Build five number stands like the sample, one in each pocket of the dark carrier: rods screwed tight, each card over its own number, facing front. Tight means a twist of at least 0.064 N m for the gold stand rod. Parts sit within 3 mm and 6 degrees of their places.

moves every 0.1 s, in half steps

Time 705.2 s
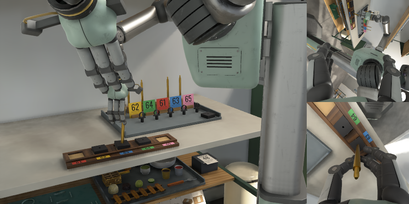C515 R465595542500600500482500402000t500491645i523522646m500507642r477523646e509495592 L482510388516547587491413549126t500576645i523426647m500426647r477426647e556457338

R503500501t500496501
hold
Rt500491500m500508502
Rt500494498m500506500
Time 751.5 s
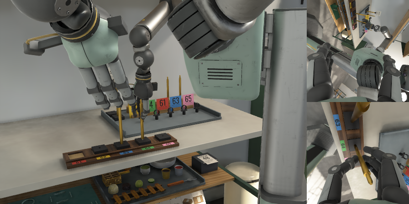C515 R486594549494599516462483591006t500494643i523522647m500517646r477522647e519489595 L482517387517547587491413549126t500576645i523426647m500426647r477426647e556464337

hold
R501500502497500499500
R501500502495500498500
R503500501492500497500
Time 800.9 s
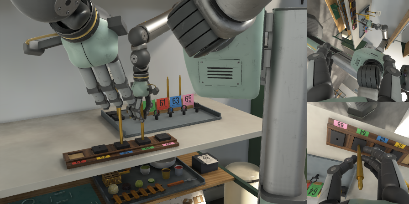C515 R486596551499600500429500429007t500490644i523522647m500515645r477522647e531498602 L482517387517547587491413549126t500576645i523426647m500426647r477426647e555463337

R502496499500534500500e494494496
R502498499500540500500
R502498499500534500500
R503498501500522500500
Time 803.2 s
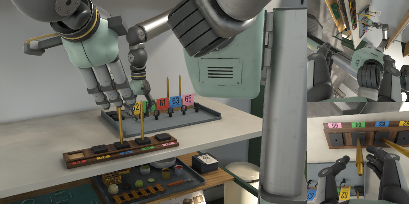C515 R483596558500600500411500455045t500468645i523531647m500531647r477531647e534498603 L482517387517547587491413549126t500576645i523426647m500426647r477426647e555463337

R481498565501502502500
R483498575501504502500
R492500582
R500502585e534498507
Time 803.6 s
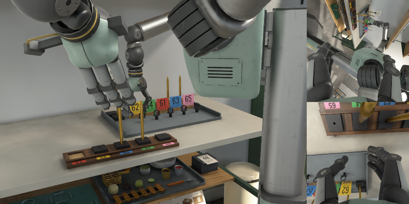C515 R479596574500600500410500457049t500466645i523533647m500533647r477533647e540498605 L482517387517547587491413549126t500576645i523426647m500426647r477426647e555463337

R507504584500500500500
R508502584
R509502586
R508502588
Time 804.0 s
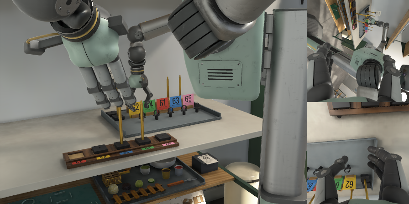C515 R480597592500600500410500457049t500466645i523533647m500533647r477533647e547499606 L482517387517547587491413549126t500576645i523426647m500426647r477426647e556464337

R507500586e514498502
R507500584500502500500
R508502582
R511504578
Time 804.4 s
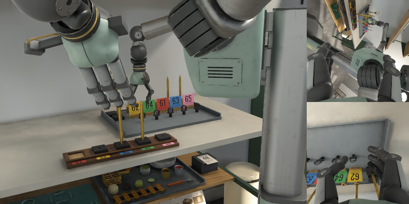C515 R482597611500600499409500458049t500466645i523533647m500533647r477533647e550499607 L482517387516547587491413549126t500576645i523426647m500426647r477426647e555463337

R509502570
R507502560
R505502550
R504500538503502501500
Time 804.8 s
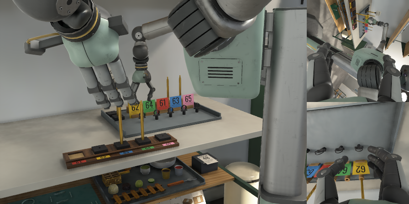C515 R483598625500600499409500458049t500466645i523533647m500533647r477533647e549500606 L482517387517547587491413549126t500576645i523426647m500426647r477426647e555463337

R503498523
R503498512
R502498505
R502498504
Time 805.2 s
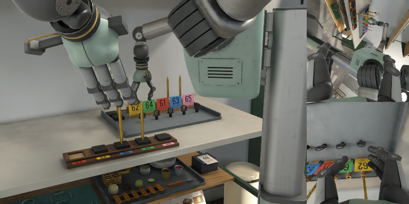C515 R483598629500600500409500459049t500466645i523533647m500533647r477533647e548500606 L482517387517547587491413549126t500576645i523426647m500426647r477426647e555463337

hold
hold
R502500499
hold
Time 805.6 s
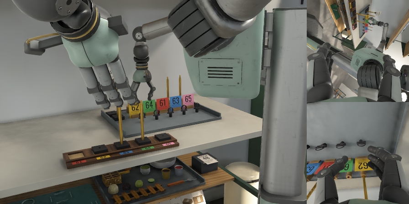C515 R483599629500600500409500459049t500466645i523533647m500533647r477533647e548500606 L482517387517547587491413549126t500576645i523426647m500426647r477426647e555463337

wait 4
R501498497
hold
hold
hold
B503497500
B511488500
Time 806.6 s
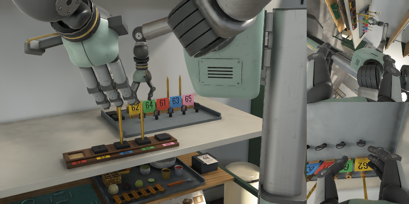C515 R483598629499600501409500459049t500466645i523533647m500533647r477533647e548500607 L482517387517547587491413549126t500576645i523426647m500426647r477426647e555463337

B521476500
B529466500
B533462499
R498508510 B532464499
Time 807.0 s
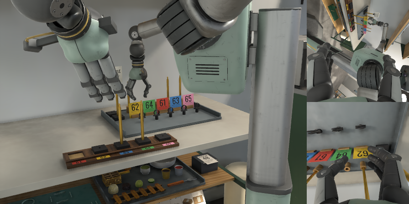C515 R477598645499600501409500459049t500466645i523533647m500533647r477533647e541500623 L475517403516547587491413549126t500576645i523426647m500426647r477426647e549463353

B526471500
B516482500
hold
hold
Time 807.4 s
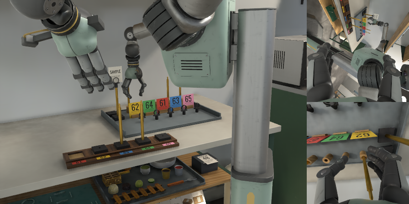C515 R471599657500600500409500459049t500466645i523533647m500533647r477533647e538500634 L470517416517547586491413549126t500576645i523426647m500426647r477426647e543462365

hold
hold
hold
hold
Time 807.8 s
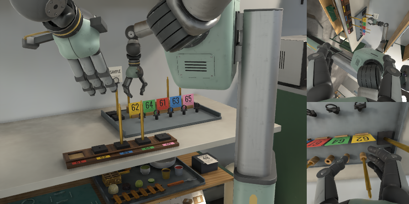C515 R472598655499600501409500459049t500466645i523533647m500533647r477533647e537500633 L471517413517547587492413549126t500576645i523426647m500426647r477426647e543463363

hold
hold
hold
hold
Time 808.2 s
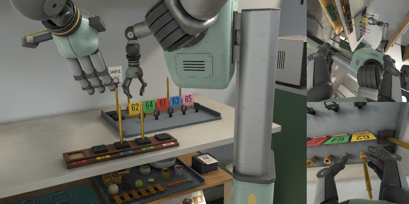C515 R472598656500600500409500459049t500466645i523533647m500533647r477533647e537500633 L471517414517547587492413549126t500576645i523426647m500426647r477426647e544463364

R497498499t500503500i500497500m500497500r500497500
R493502503t500505500i500495500m500494500r500495500
R486502504t500505500i500495500m500491500r500495500
R481500506t500505500i500495500m500495500r500495500
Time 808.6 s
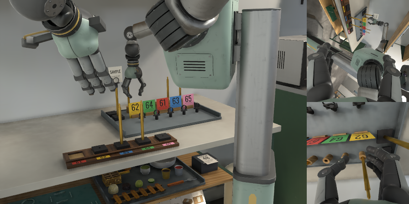C515 R470599656500600500409500459041t500469645i523529647m500528647r477529647e535500633 L470517414517547587491413549126t500576645i523426647m500426647r477426647e543463363

R479498512t500505500i500495500m500495500r500495500
R480498515500498500500t500505500i500495500r500495500
R483498521t500505499i500498500r500497500
R485498526t500501500i500499500
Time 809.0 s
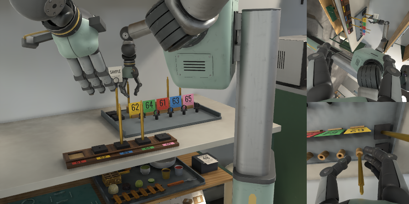C515 R466599660500600500409500458031t500474645i523524647m500523647r477524647e528500631 L470517414517547587491413549126t500576645i523426647m500426647r477426647e543463363

R487498525t500503499i500498499m500498499r500498499
R490498522t500509498i500495499m500495499r500495499
R495500513t500501500i500499500m500499500r500499500
R500500509m500501501
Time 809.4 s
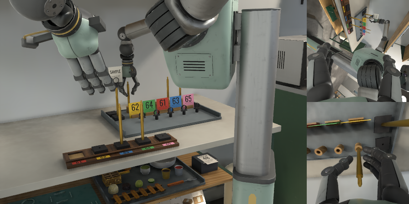C515 R463599664500600500409500458023t500479644i523521646m500520646r477521646e523501630 L470517414517547587491413549126t500576645i523426647m500426647r477426647e544463363

hold
hold
hold
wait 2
R500498500
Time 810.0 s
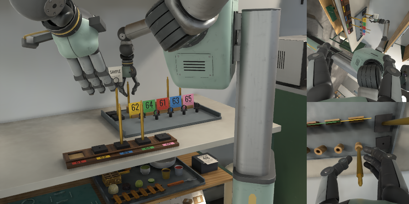C515 R463599665500600500409500458028t500477645i523522646m500522647r477522646e523501630 L470517414517547587491413549126t500576645i523426647m500426647r477426647e544463364

R497498499
hold
hold
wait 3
R503498501
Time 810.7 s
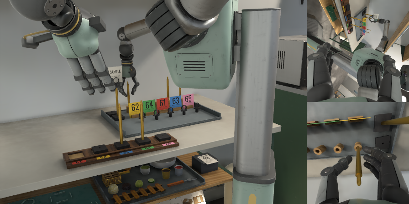C515 R463599665500600500409500458028t500477645i523522646m500522647r477522646e522501630 L470517414517547587491413549126t500576645i523426647m500426647r477426647e544463364

hold
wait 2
Rt500509501m500492499
Rm500489497
Rt500509500m500489496
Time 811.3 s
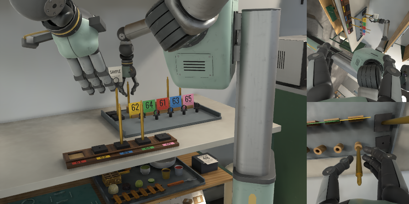C515 R463599665500600500409500458017t500481645i523522646m500516646r477522646e522501630 L470517414517547587491413549126t500576645i523426647m500426647r477426647e544463364

Rm500489496
Rm500490495
Rt500505499m500490495
R502498499t500507498m500490495
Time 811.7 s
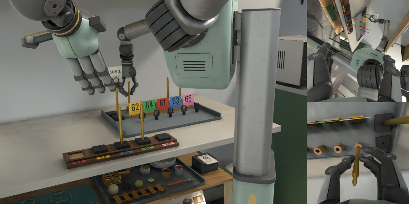C515 R463599665500600500409500458008t500484646i523522646m500510643r477522646e522501630 L470517414517547587491413549126t500576645i523426647m500426647r477426647e544463364

Rt500510497m500490495
Rt500512497
Rt500513496
Rt500514495
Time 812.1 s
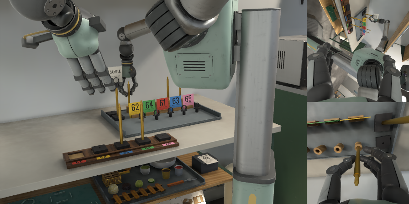C515 R463599665500600500409500458007t500487646i523522646m500512643r477522646e522501630 L470517414517547587491413549126t500576645i523426647m500426647r477426647e544463364

hold
hold
R502496499
R502492499
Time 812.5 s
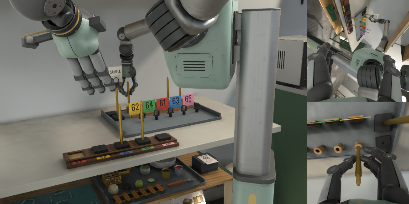C515 R463599665500600500409500458007t500489645i523522646m500513644r477522646e522501630 L470517414517547587491413549126t500576645i523426647m500426647r477426647e544463364

R502486499
R502482499
R502478499
R502474499
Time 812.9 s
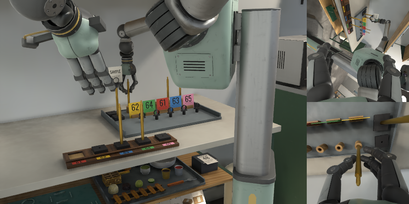C515 R463595666500600500409500458007t500489645i523522646m500513644r477522646e523500630 L470517414517547587491413549126t500576645i523426647m500426647r477426647e544463364

R502478499
R501480497
R501474497
R501464497
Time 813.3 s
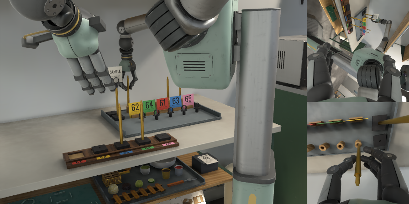C515 R463590665500600500409500458007t500489645i523522646m500513644r477522646e524498630 L470517414517547587491413549126t500576645i523426647m500426647r477426647e544463364

R511456491501502506500
R523452483501502517500
R534454478502500523500
R534458478502498523500
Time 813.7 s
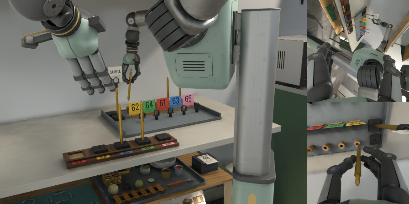C515 R467581662487599502410489458007t500489645i523522646m500513644r477522646e540496633 L471517414517547587492413549126t500576645i523426647m500426647r477426647e544463364

R529462481501500522500
R521468484501500517500
R514478487500500511500
R509486492499500507500
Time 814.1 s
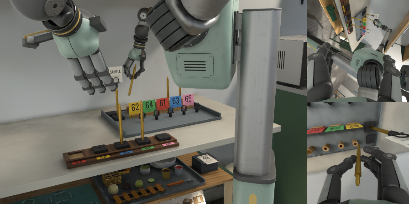C515 R471575659476597502412479458007t500489645i523522646m500513644r477522646e556498633 L471517414517547587491413549126t500576645i523426647m500426647r477426647e543463363

R507492495500500504500
hold
hold
hold
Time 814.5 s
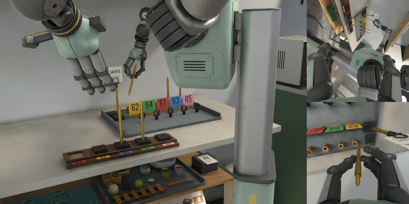C515 R471574659475597502412478458007t500489645i523522646m500513644r477522646e558499633 L471517414517547587492413549126t500576645i523426647m500426647r477426647e543463363

hold
B492502500
B477506500
B462510499
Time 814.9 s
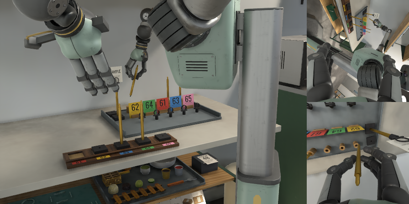C515 R475576656476597502412479458007t500489645i523522646m500513644r477522646e562499631 L474517412517547586491413549126t500576645i523426647m500426647r477426647e547463361

B453512499
B449513499
B449514500
B456512500
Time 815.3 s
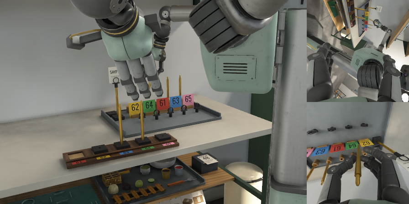C515 R497574643474597503412478458007t500489645i523522646m500513644r477522646e581499619 L496517398517547587492413549126t500576645i523426647m500426647r477426647e565462350

B470508499
B487503499
hold
hold
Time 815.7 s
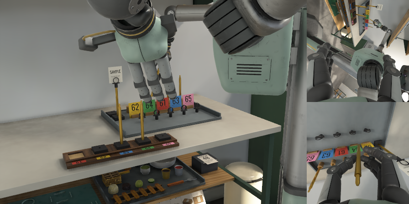C515 R501574640475597503412478458007t500489645i523522646m500513644r477522646e587499615 L499517395517547587492413549126t500576645i523426647m500426647r477426647e571463344

hold
hold
hold
hold
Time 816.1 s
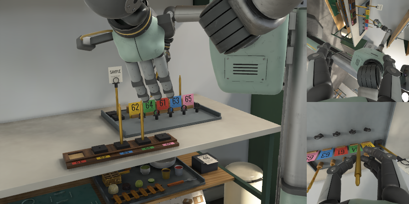C515 R501574641475597503412478458007t500489645i523522646m500513644r477522646e587499615 L499517396517547587492413549126t500576645i523426647m500426647r477426647e572463345

hold
hold
hold
R500500496502492499500
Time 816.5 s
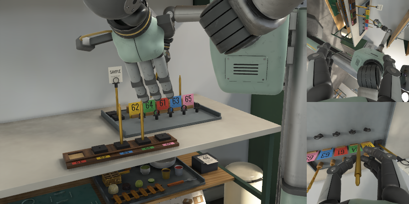C515 R500575641475597502412478458007t500489645i523522646m500513644r477522646e587499615 L499517396517547587492413549126t500576645i523426647m500426647r477426647e572463345

R501500488504484498500
R502500479507468497500
R501504473512452497500
R496508462514436496500
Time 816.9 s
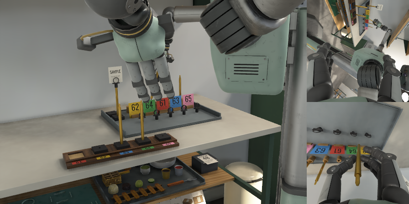C515 R501576636476597502427484433007t500489645i523522646m500513644r477522646e587499615 L499517396517547587492413549126t500576645i523426647m500426647r477426647e572463345

R492512453516420493500
R492512447516412493500
R493512444516406493500
R494510446516404493500
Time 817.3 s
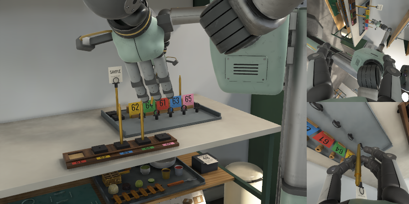C515 R498579625481598500485497401007t500489645i523522646m500513644r477522646e583499615 L499517396517547587492413549126t500576645i523426647m500426647r477426647e572463345

R494510446515402494500e478488501
R494512448513404494500
R494512448511402495500
R496514447511402495500
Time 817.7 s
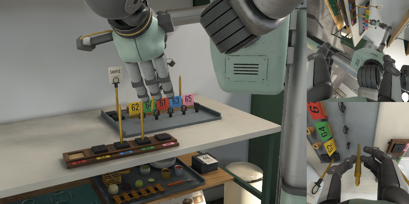C515 R497582614487599498555506417007t500489645i523522646m500513644r477522647e578497615 L499517396517547587492413549126t500576645i523426647m500426647r477426647e572463345

R496512445509402496500
R502508445509402496500e478488499
R508504440510402498500
R511502436508402499500
